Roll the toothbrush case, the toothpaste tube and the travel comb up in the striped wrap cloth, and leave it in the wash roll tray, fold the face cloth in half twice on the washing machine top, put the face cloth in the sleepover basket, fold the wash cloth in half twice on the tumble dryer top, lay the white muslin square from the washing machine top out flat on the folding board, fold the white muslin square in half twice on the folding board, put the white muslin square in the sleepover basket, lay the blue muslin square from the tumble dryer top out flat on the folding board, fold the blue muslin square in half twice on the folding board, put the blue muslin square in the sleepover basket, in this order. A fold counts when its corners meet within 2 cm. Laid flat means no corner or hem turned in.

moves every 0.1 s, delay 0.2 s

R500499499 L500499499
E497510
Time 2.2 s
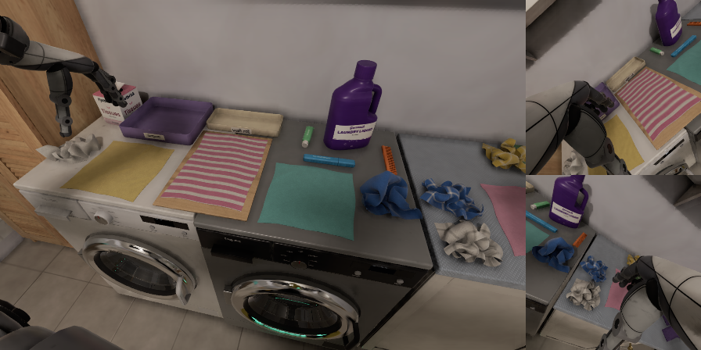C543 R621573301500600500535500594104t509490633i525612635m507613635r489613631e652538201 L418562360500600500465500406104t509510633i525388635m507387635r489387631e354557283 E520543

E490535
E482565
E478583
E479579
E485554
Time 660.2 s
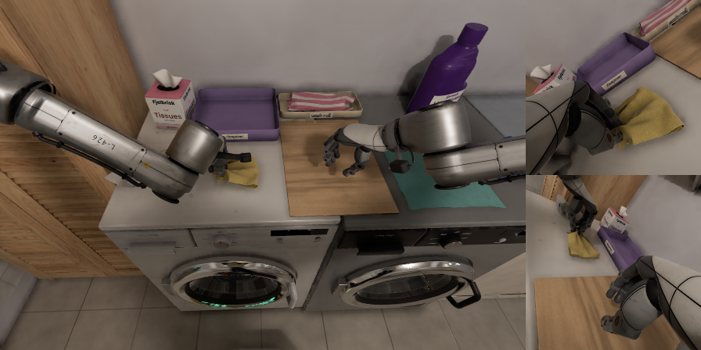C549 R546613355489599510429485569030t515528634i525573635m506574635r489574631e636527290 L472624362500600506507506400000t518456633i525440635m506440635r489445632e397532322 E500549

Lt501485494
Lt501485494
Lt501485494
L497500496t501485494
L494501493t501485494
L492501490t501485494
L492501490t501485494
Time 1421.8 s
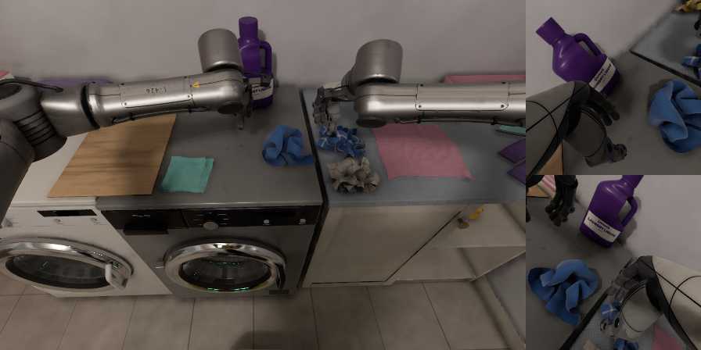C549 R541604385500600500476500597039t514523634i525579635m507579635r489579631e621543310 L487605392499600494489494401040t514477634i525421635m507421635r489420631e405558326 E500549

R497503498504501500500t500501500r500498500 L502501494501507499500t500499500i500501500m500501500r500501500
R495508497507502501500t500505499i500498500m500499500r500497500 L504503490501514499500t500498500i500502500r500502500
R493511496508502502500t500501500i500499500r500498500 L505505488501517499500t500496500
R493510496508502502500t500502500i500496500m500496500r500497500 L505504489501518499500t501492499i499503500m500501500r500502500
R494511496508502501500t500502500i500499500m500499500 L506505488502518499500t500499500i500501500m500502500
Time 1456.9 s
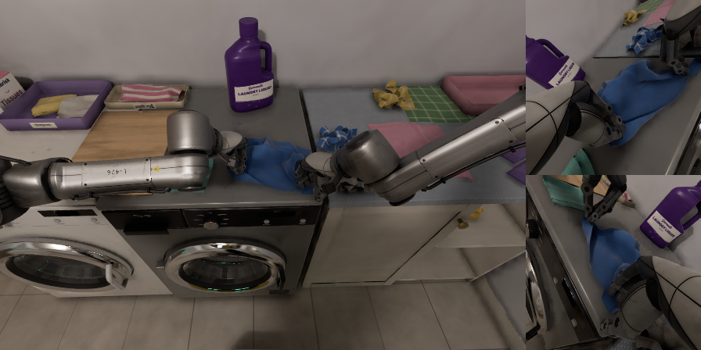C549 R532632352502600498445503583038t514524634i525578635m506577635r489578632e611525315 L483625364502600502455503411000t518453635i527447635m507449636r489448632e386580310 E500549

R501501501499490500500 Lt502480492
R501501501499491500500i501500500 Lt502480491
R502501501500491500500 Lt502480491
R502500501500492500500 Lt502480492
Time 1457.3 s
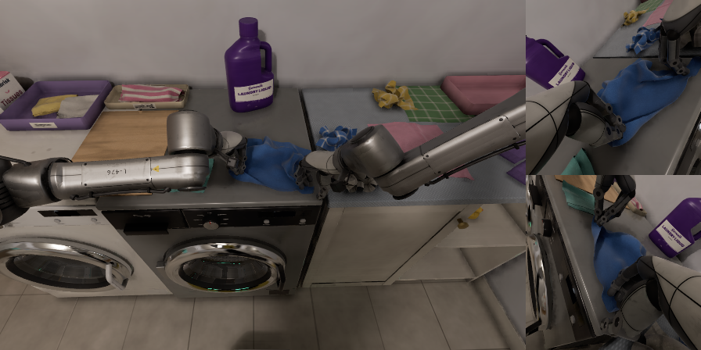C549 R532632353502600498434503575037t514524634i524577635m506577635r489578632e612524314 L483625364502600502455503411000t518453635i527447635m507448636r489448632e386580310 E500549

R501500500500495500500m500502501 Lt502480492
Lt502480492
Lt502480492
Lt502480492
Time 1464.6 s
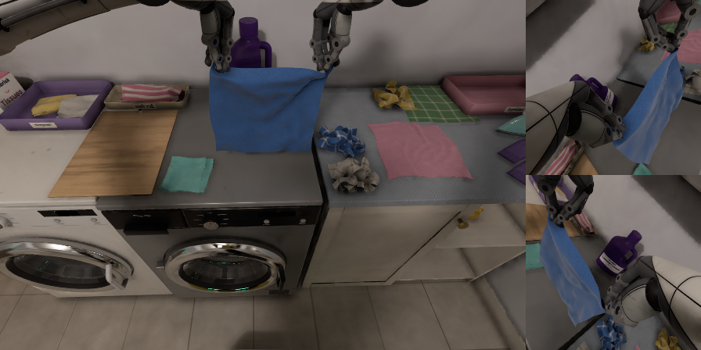C549 R532557372503600496453505588000t519550631i525560635m506557634r489555632e605481293 L479557373498600495455495411000t518453634i527447635m507449636r489448632e390534319 E500549

Rt500510495r500499500 Lt502480492
Rt500510495i499490496m500496498 Lt502480492
Rt500510496 Lt502480492
Rt500510496 Lt502480492
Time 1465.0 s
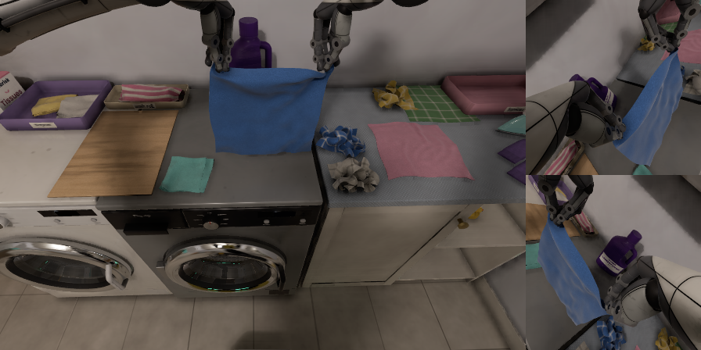C549 R532557372503600496453505588000t519551631i524560635m506557634r489555632e605481293 L479557373498600495455495411000t518453635i527447635m507448636r489448632e390534319 E500549

Rt500510496 Lt502480492
Rt500510495 Lt502480491
Rt500510495 Lt502480491
Rt500510495 Lt502480492
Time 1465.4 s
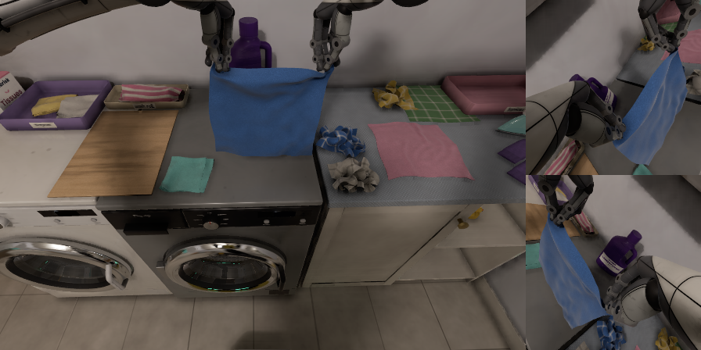C549 R532557372503600496453505588000t519551631i525559635m506556634r489554632e605481293 L479557373498600495455495411000t518453635i527447635m507448636r489448632e390534319 E500549

Rt500510496 Lt502480492
Rt500510496 Lt502480492
Rt500510496 Lt502480492
Rt500510496 Lt502480492
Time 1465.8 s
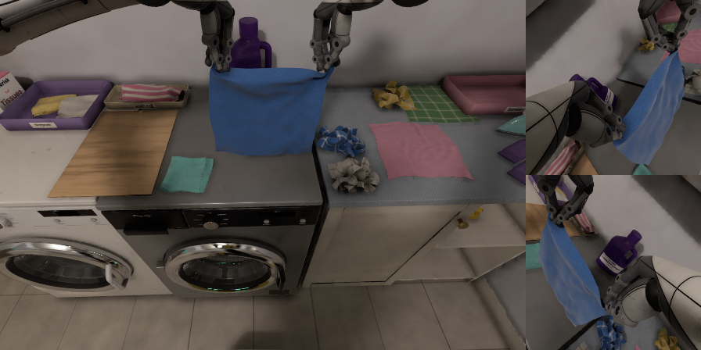C549 R532557372503600496453505588000t519551631i525559635m506556634r489554632e605481293 L479557373498600495455495411000t518453634i527447635m507448636r489448632e390534319 E500549

Rt500510496 Lt502480492
Rt500510496 Lt502480492
Rt500510495 Lt502480492
Rt500510495 Lt502480492
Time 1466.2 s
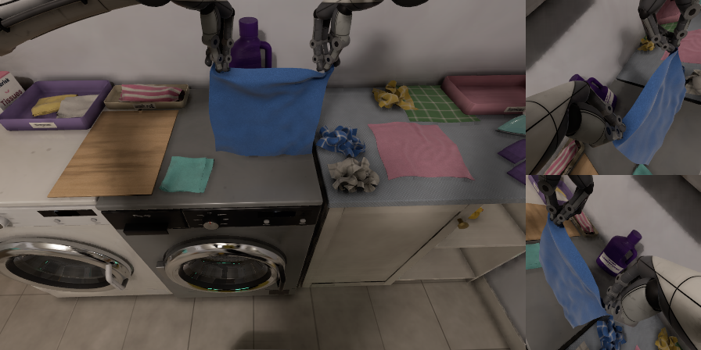C549 R532557372503600496453505588000t519551631i525559635m506556634r489554632e605481293 L479557373498600495455495411000t518453635i527447635m507448636r489448632e390534319 E500549

Rt500510495 Lt502480491
Rt500510496 Lt502480491 B500503500
Rt500510496 Lt502480491 B500510500
Rt500510496 Lt502480492 B499519500
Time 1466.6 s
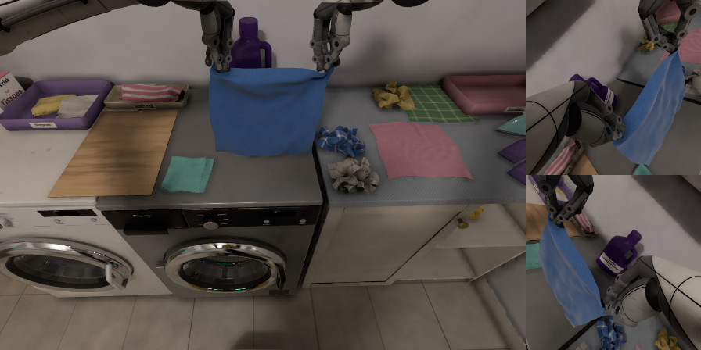C549 R532557372503600496453505588000t519551631i525559635m506556634r489554632e605481293 L479557373498600495455495411000t518453634i527447635m507448636r489448632e390534319 E500549

Rt500510496 L496499499500500499500t502480492 B499528500
Rt500510496 Lt502480492 B499538500
Rt500510495 Lt502480492 B499546499
Rt500510495 Lt502480492 B499553499
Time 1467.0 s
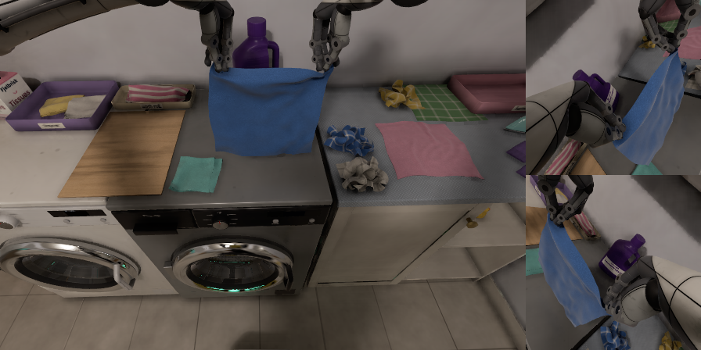C549 R531557372502600496453504588000t519551631i525559635m506556634r489554632e606481293 L478557373498600495455495411000t518453634i527447635m507449636r489448632e391534319 E500549

Rt500510495 Lt502480492 B499558500
Rt500510496 Lt502480492 B498563500
Rt500510496 Lt502480492 B498567500
Rt500510496 Lt502480492 B498570499
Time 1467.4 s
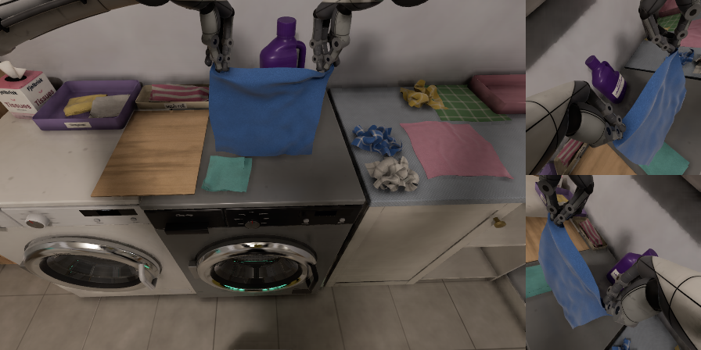C549 R532557372503600496453505588000t519551631i525559635m506556634r489554632e608481293 L479557373498600495455495411000t518453635i527447635m507448636r489448632e393534319 E500549

Rt500510496 Lt502480492 B498572499
Rt500510496 Lt502480491 B498572500
Rt500510496 Lt502480491 B498570500
Rt500510495 Lt502480492 B499568500
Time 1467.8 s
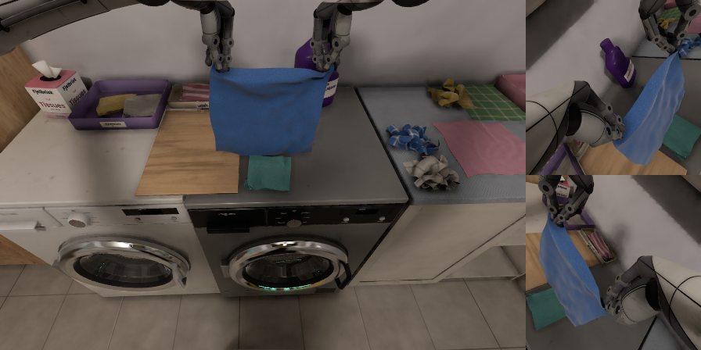C549 R532557372503600496453505588000t519551631i525559635m506556634r489554632e609481293 L479557373498600495455495411000t518452635i527447635m507448636r489448632e394534319 E500549

Rt500510495 Lt502480492 B499564500
Rt500510495 Lt502480492 B499559500
Rt500510496 Lt502480492 B498554499
Rt500510496 L502499498t502480492 B498547499
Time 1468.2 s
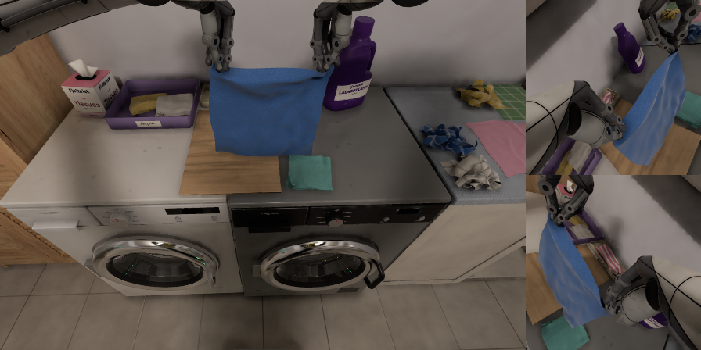C549 R532557372503600496453505588000t519551631i525559635m506556634r489554632e609481293 L479557373498600495455495411000t518453634i527447635m507448636r489448632e394534319 E500549

Rt500510496 Lt502480492 B499539500
Rt500510496 Lt502480492 B500531500
Rt500510496 Lt502480492 B500521500
R503500500499500501500t500510495 Lt502480491 B499512500
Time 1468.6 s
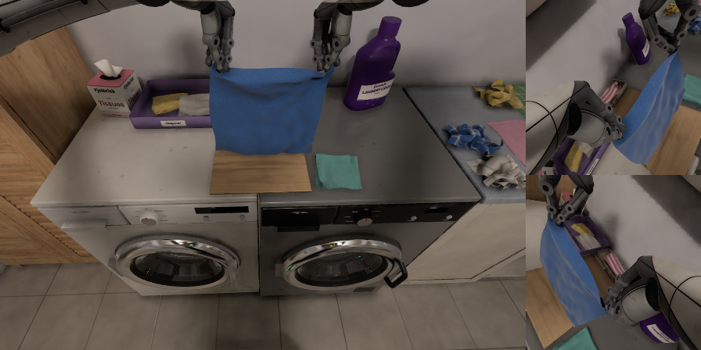C549 R532557372503600496453505588000t519551631i525559635m506556634r489554632e608481293 L479557373498600495455495411000t518453635i527447635m507448636r489448632e393534319 E500549

Rt500510495 Lt502480491
Rt500510495 Lt502480492
Rt500510496 Lt502480492
Rt500510496 Lt502480492
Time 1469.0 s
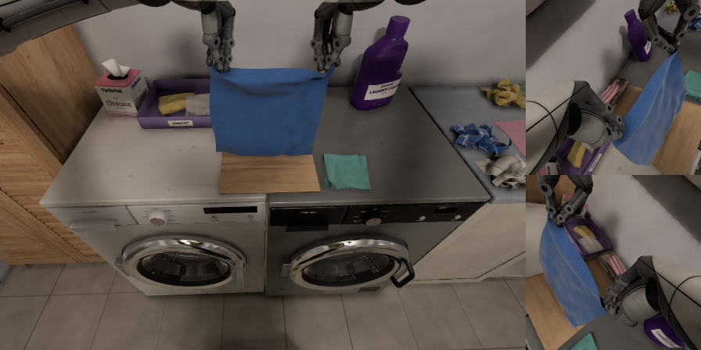C549 R532557372502600495453505588000t519551631i525559635m506556634r489554632e606481293 L479557373498600495455495411000t518453634i527447635m507449636r489448632e391534319 E500549

Rt500510496 Lt502480492
Rt500510496 Lt502480492
Rt500510496 Lt502480492
Rt500510496 Lt502480492
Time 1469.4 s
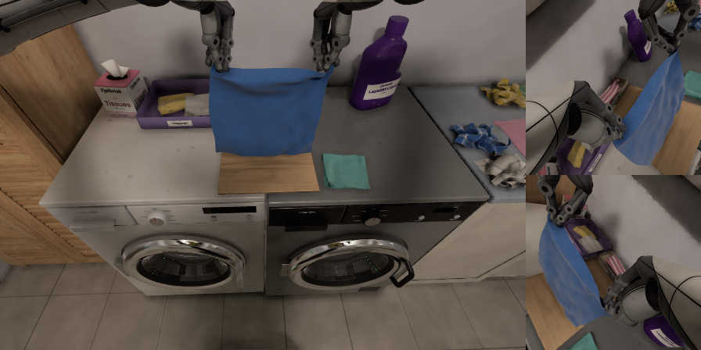C549 R532557372502600495453505588000t519551631i525559635m506556634r489554632e605481293 L479557373498600495455495411000t518453635i527447635m507448636r489448632e390534319 E500549

Rt500510495 Lt502480492
Rt500510495 Lt502480491
Rt500510495 Lt502480491
Rt500510496 Lt502480492
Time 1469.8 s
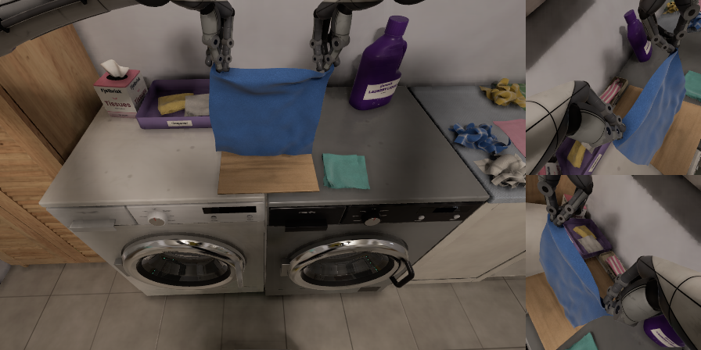C549 R532557372502600495453505588000t519551631i525559635m506556634r489554632e605481293 L479557373498600495455495411000t518452635i527447635m507448636r489448632e390534319 E500549

Rt500510496 Lt502480492
Rt500510496 Lt502480492
Rt500510496 Lt502480492
Rt500510496 Lt502480492
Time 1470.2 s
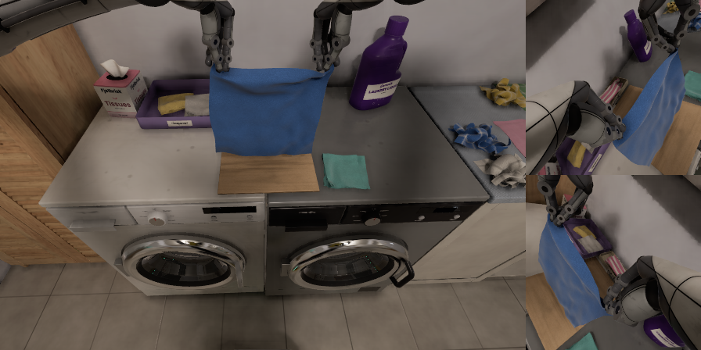C549 R532557372502600495453505588000t519551631i525559635m506556634r489554632e605481293 L479557373498600495455495411000t518453634i527447635m507448636r489448632e390534319 E500549

Rt500510495 Lt502480492
R500499500t500510495 L500499500t502480492
R500501511502500501500t500510495 L500501511501500499500t502480492
R501504524503500501500t500510496 L499504524503499499500t502480491
R501506532503501502500t500510496 L499506532504499499500t502480491
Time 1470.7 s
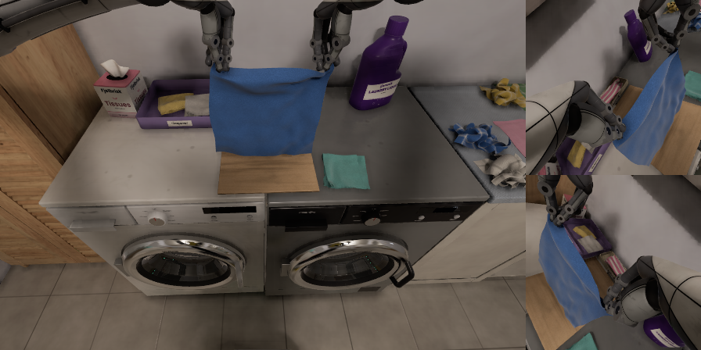C549 R532557373502600496453505588000t519551631i525559635m506556634r489554632e605481293 L479557374498600495455495411000t518452635i527447635m507448636r489448632e390534319 E500549

R501505534504501502500t500510496e489511518 L499506534504499498500t502480492
R501504533504501502500t500510496e488510518 L499505533504499498500t502480492
R500503531505501502500t500510496e489512518 L499504531505499498500t502480492
R500503531505501502500t500510496e489514519 L499503531505499498500t502480492
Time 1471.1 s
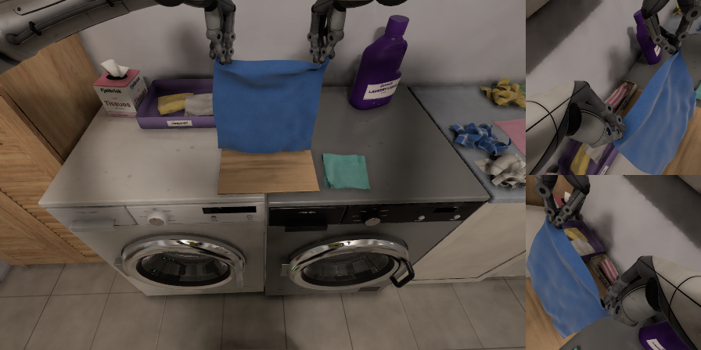C549 R532560387500600500453500588000t519551631i525559635m506556634r489554632e602485299 L479560387501600499456500410000t518453634i527447635m507448636r489448632e393537321 E500549

R501504532505501502500t500510495e489515519 L499504532505499498500t502480492
R501504533505501502500t500510495e488516520 L500505533505499499500t502480492
R501505534505501502500t500510495e487518520 L500506533505499499500t502480492
R501505533504500502500t500510496e487520520 L499504532505499498500t502480492
